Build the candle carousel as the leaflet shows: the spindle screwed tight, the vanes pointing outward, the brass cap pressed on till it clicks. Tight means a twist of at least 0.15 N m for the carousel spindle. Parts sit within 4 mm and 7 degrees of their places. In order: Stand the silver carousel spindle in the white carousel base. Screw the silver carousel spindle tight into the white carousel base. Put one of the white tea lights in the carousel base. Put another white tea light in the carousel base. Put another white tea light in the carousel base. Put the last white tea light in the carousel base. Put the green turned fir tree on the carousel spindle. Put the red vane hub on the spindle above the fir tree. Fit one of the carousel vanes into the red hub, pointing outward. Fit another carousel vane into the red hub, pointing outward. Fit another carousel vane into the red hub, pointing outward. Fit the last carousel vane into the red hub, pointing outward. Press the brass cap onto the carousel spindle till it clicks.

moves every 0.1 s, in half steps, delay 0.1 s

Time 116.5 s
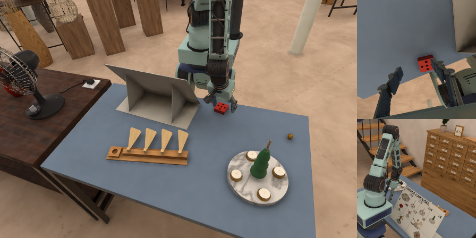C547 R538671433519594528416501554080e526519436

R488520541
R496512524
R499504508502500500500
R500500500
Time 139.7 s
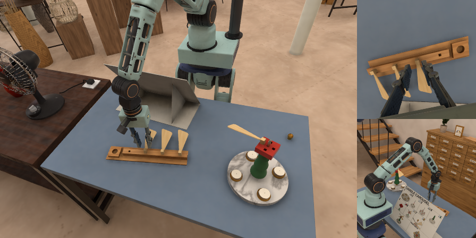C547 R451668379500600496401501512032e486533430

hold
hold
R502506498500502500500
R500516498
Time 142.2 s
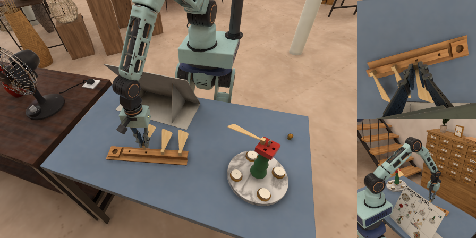C547 R452666379500600496401500513012e487532431

hold
R500500500
hold
R502498500
R506496497500504500500
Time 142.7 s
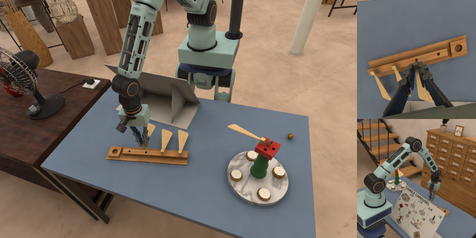C547 R452666379500600496401501514012e487532431

R515488489500510500500
R532476483500520498500
R547466474500528498500
R561454467500538498500
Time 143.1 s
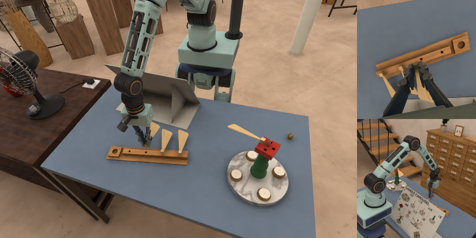C547 R458661375501600496404502527012e493530431

R574444459500548496500
R583442453500552496500
R583446449498554496500
R581450447498554496500
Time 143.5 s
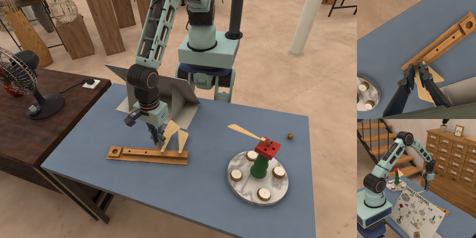C547 R475649365501600495421504561012e507525430

R583450445499556494500
R585452446496556496500
R585456449496556498500
R587460450496556498500
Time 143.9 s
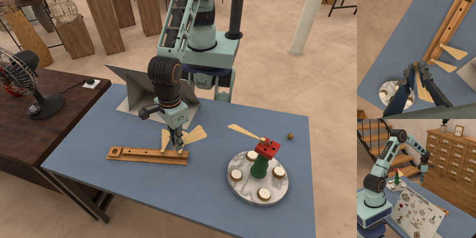C547 R496637353501600492458508590012e520524430

R589464448496554498500
R593468452496554498500
R600468459494554497500
R603466469494550497500
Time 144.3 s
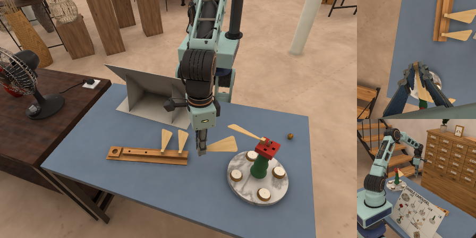C547 R514631344499599489492511599012e533526430

R606464478496548498500
R606466488496548500500
R605470497496546500500
R604470503496544500500
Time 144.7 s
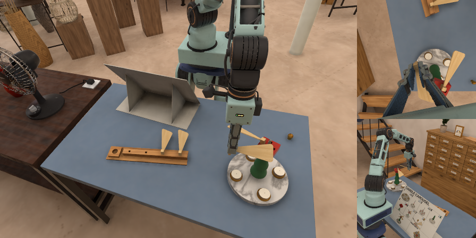C547 R537624341496599487527514595012e547527433

R604472505496544500500e566512522
R602482509498546502500
R597490513498546502500
R575502511496542502500
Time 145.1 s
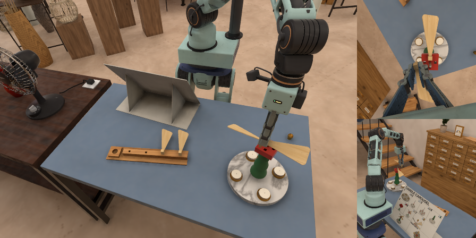C547 R561619343489599487560517578012e561531437

R549512509496536500500
R530518505498526500500
R514516501500516500500
R504510500
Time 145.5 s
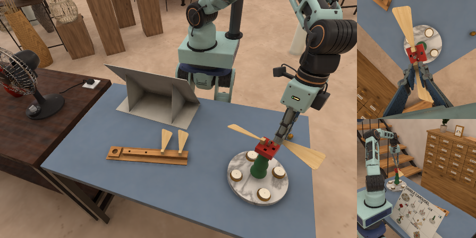C547 R567622344487598488573518566012e566535438

R500504500
hold
hold
R498508500496502498500
R496514500494504495500
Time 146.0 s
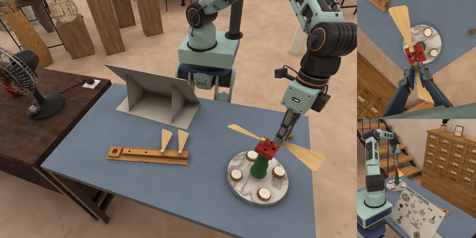C547 R567623344487598487573518566012e566534438

R496516500496502496500
R500518500498500496500
R500516500
R498514500
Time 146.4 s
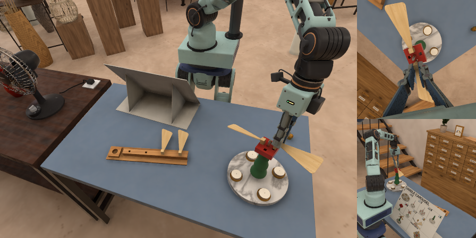C547 R566627344490598485574517565012e566534439

R498506502500498500500
R497504506500492500500
R499504506500474502500
R501500506500460500500
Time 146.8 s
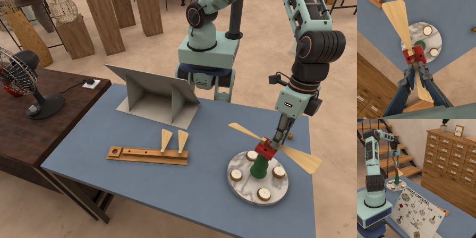C547 R566628345491598484568518571012e565532439

R500502500509476491500
R495504491520502484500
R493506487522516484500
R495504489513520489500
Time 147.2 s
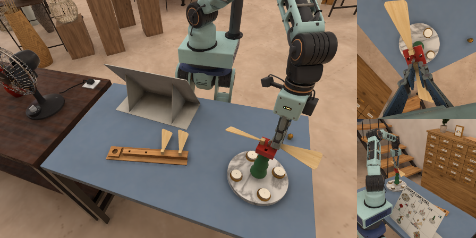C547 R565629344500600494565504576012e559535432

R498502496507514495500
hold
hold
R500500500498500500500
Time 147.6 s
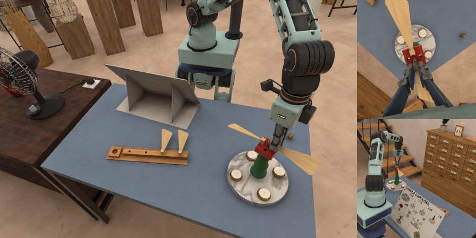C547 R565629343503600497570500571012e558537430

hold
hold
hold
hold
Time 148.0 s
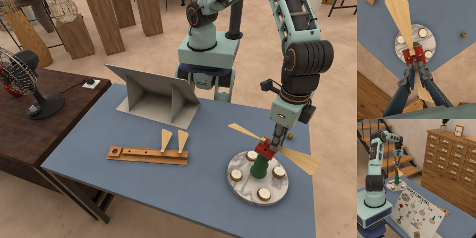C547 R565629343503600496570501571012e558537430

R502502500502498502500
R504506498504496504500
R504510498504496504500
R504512500502496502514
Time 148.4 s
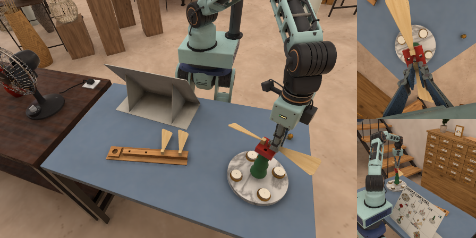C547 R565630343500600499568501573012e559539429

R502506500500498500510
hold
hold
R500498500
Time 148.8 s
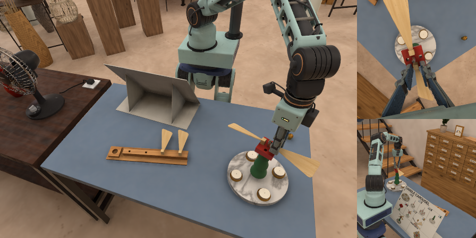C547 R566631343500600499568501574023e559540429

R500488500
R500476500
R498460500500496500500
R494452501500492500500
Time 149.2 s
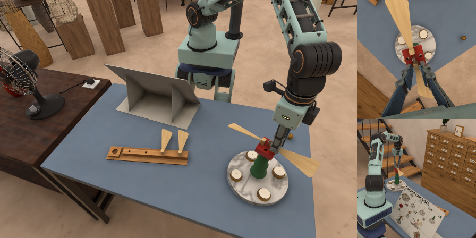C547 R566626343500600499567501574022e558538429

R482456502500482500500
R467468507502468500500
R445486513502456500500
R420500519500450502500
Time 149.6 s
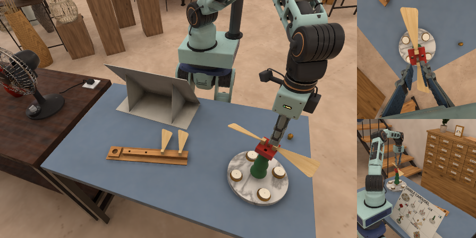C547 R558619345500600499549501587023e554533431

R407514524500446502500
R403524527502446502500
R403534527502448500500
R405538527500448500510e461480505
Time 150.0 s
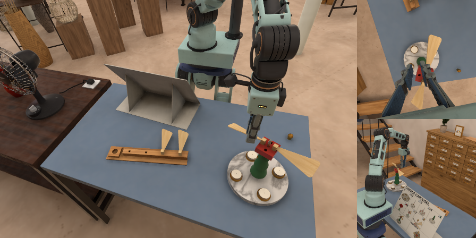C547 R540623349499600499516501599022e544526433

R411542530500446502500
R415548532500446502500
R413554532500444502500
R415552530500444502500
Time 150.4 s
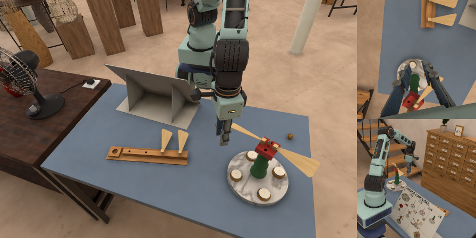C547 R518635357499600499470501595032e535523433

R417556533500444502500
R417560535500442502500
R415560534500442502500
R416556537500444502500
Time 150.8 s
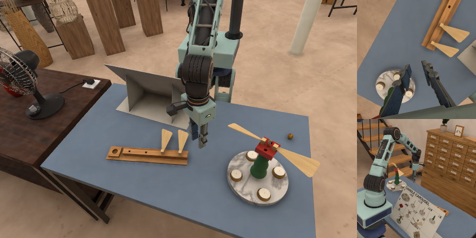C547 R502645363499600498437501578033e523523431

R416554537500444502500
R417554535498444502500
R419552533498446500500
R425548531500450500500
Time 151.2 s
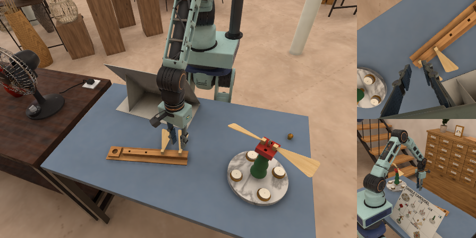C547 R482659371499600497409501541032e508526430

R438542524500456500500
R450536518498464500500
R467526511498476502500
R483518507500486502500
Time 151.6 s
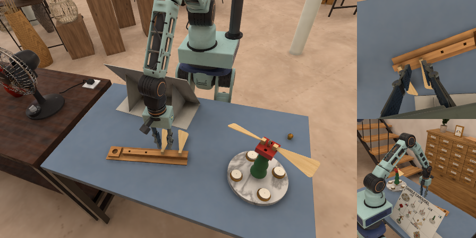C547 R471666375500600496401501517033e497529429

R494510503
hold
hold
hold
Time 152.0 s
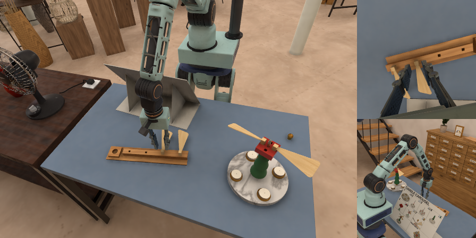C547 R470668376500600496401500512033e496530429

R500506500
R500516500
R500528500
R500536500500502500492
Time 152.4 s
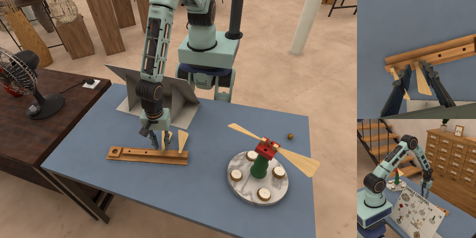C547 R470672376500600496401500513033e496532427

R500532500
R500520500
hold
R500502498
